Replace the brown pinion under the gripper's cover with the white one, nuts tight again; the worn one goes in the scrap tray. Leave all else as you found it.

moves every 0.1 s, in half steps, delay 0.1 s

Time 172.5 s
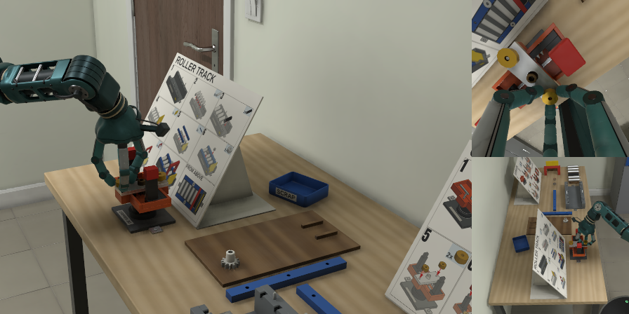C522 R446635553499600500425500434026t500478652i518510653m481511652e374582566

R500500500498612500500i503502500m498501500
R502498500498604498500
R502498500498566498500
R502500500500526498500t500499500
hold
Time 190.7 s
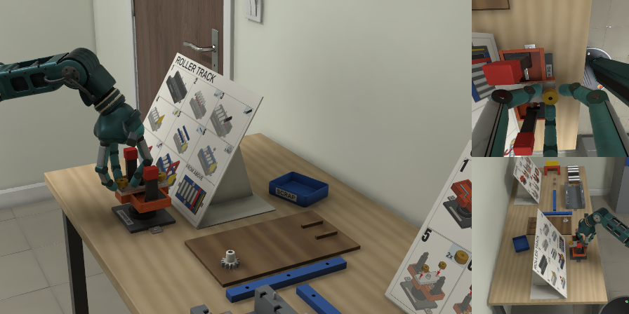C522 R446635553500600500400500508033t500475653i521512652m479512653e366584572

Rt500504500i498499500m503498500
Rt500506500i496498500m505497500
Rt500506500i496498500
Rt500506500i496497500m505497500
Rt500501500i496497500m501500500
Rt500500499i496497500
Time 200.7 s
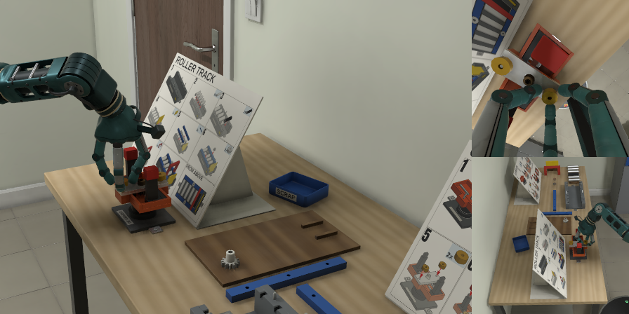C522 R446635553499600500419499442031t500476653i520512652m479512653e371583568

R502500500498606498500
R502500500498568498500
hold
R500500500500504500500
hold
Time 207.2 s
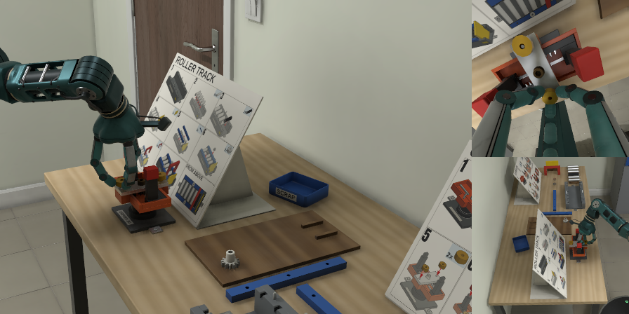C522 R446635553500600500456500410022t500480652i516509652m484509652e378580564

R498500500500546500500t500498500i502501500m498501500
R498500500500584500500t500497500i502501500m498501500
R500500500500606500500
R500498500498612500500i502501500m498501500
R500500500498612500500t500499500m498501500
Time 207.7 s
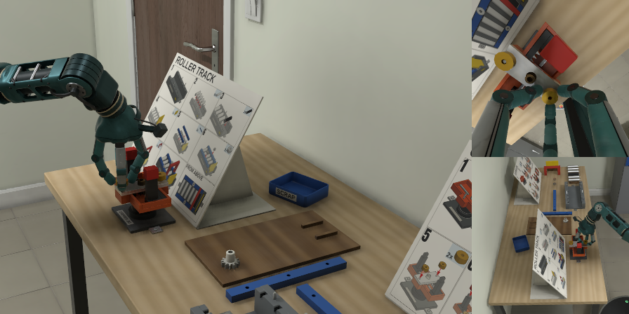C522 R446635553499600500419499442028t500477652i519511652m481511652e371583568

R500500502498604498500t500499500i502501500m498501500
R502500500498568498500
hold
hold
R500500500
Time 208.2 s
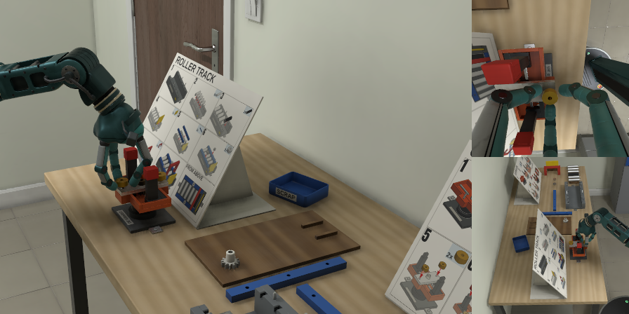C522 R446634553500600500400500508032t500476652i521512652m479512652e366584572

Rt500502500i499499500m502499500
Rt500505500i497498500m504498500
hold
Rt500505500i497498500m504498500
Rt500499500i497498500m504498500
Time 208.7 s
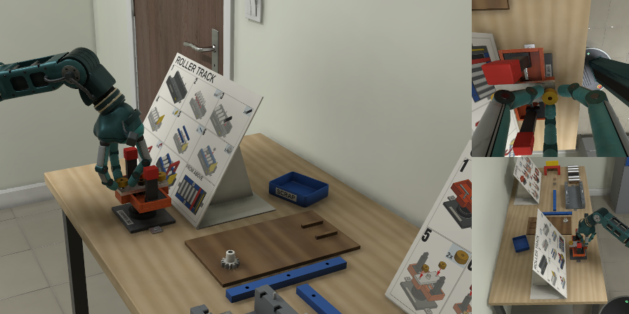C522 R446634553500600500400500508026t500479652i519511652m482510652e366584572

Rt500499500i497498501m502499500
R498500500500494500500i497498501m500500499
R498500500500456500500t500503499i498499499m503498498
R498500500502416500500t500508497i493496495m510494495
R500500500502392500500t500511495i489494493m514492494
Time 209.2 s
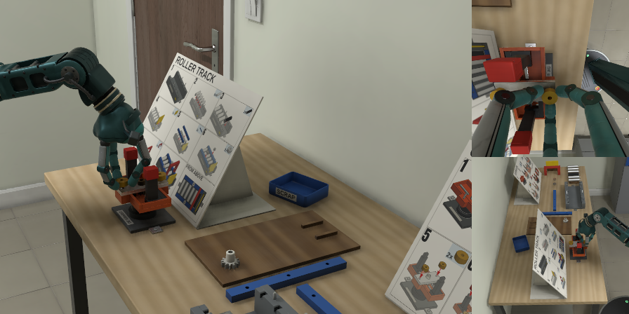C522 R446634553500600499400500496023t500479653i516509653m483510652e366584572

R502500500500386500500t500512495i488493493m514492493
R502498500500386500500t500513495i486492493m514492493
R502498500502392500500t500513494i486492492m515491492
R502498500502430500500
hold
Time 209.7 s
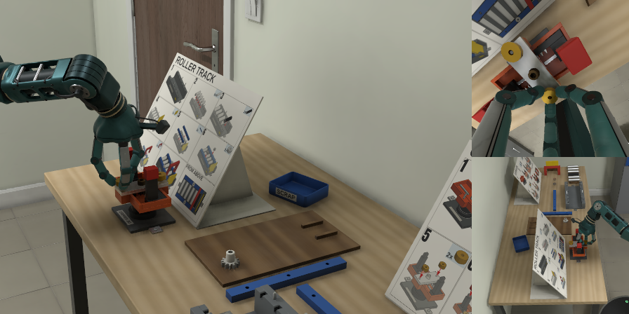C522 R446635553500600499446499416019t500481652i515509652m485508652e376581565

R502498502500496500500
hold
Rt500510496i489493494m512493494
Rt500503498i496498498m504498498
Rt500499500i501500500m499500500
R502498502500504500500t500499500
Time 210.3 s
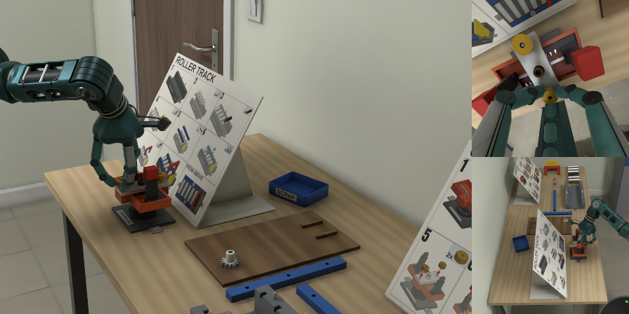C522 R446635553500600500457500410020t500481652i515509652m485509652e379580564

R500500502500512500500t500498500i501501500m499501500
R500500500498548500500t500498500i502501500m499501500
R500500500498586500500t500497500i502501500m498501500
R500500502500606500500
R498500502500612498500i502501500m497502500
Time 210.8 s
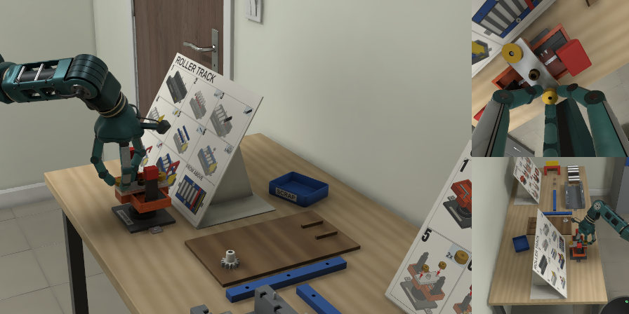C522 R446634553499600500431499427026t500477652i518511652m482510652e374582566

R498500500498612498500t500499500i502501500
R500500500498604498500
R504500501498566498500
R502500500
R500500500500506500500
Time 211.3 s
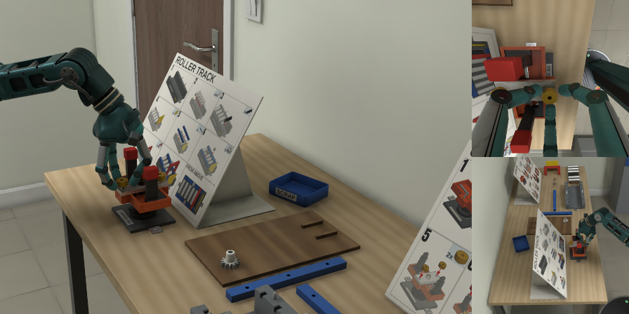C522 R446634553500600500400500505031t500476652i521512652m479512652e365584572

Ri501500500
hold
R500500500
hold
Rt500505500i496498500m504497500
hold
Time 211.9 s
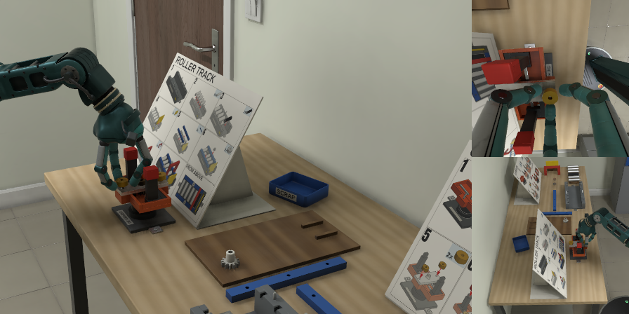C522 R446634553500600500400500508032t500476652i521512652m479512652e365585572

Rt500505500m504497500
Rt500505500i496498500m505497500
Rt500499500i496498500
Rt500501499i499500499m502499499
Rt500506497i494496497m507496496
Rt500512495i488493493m513492492
Rt500514494i484491491m517490490
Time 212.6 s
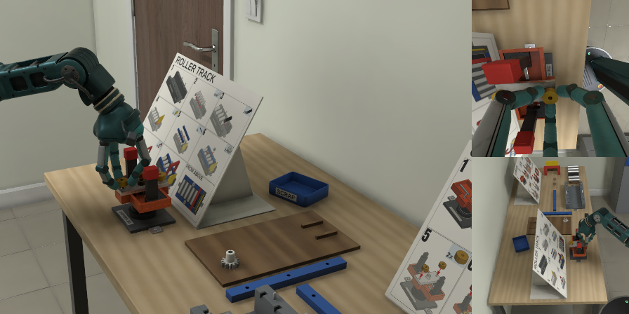C522 R446634553500600500400500508021t500481652i517510652m484509653e365585572

hold
R498498500500478500500
R498498500500438502500
R498500500500406502500
R498500500500394500500
R498498500500392498500
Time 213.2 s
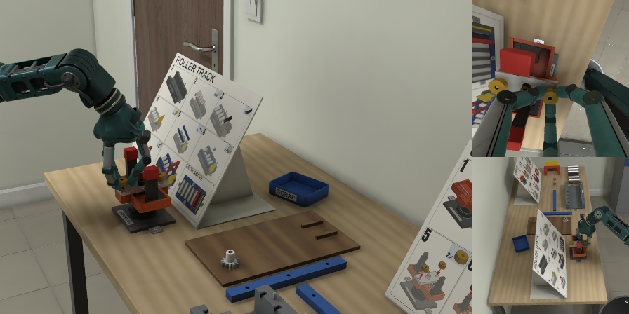C522 R446635553499600500404499472019t500482652i516509651m485509652e368584570

R498498500502392500500
R498498500502414500500
R498498500502454500500
hold
hold
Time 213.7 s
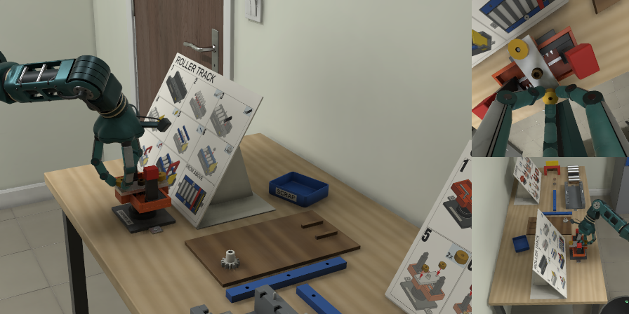C522 R446635553500600500450500414019t500482652i516509651m485509652e377581565

Rt500509496i489493495m512492494
R498500500500502502500t500503499i496498498m504497498
Rt500499500i501500500m499500500
R498500500500510500500t500499500m499501500
R498500500500542500500t500498500i501501500m499501500
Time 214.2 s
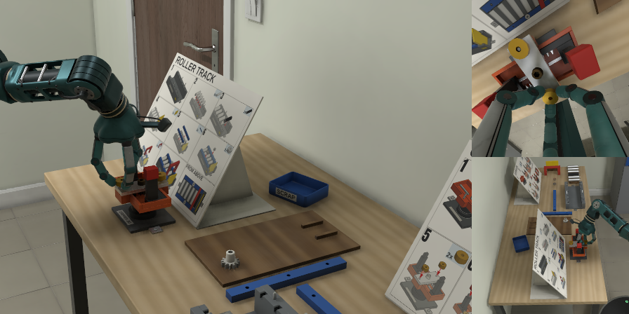C522 R446634553500600500449500414022t500481652i517510652m484509653e377581564

R498500500498580500500t500498500i502501500m498501500
R500500502498600500500t500497500i503502500m497502500
R500498502498604498500i502501500
R500498502500604498500
R500500500500598498500m498501500
